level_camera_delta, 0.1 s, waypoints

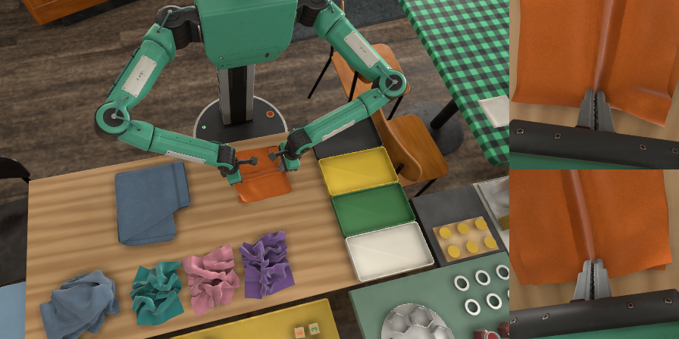R -22 1274 535, 22 97 5, 24 0 -97, 3. L 150 1275 581, -22 97 -6, -25 0 97, 2. Base. Camera 1293, 3 91 41, 100 -3 0

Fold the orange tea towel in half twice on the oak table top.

R498470501500499501501 L500470501500501500501 B500500500
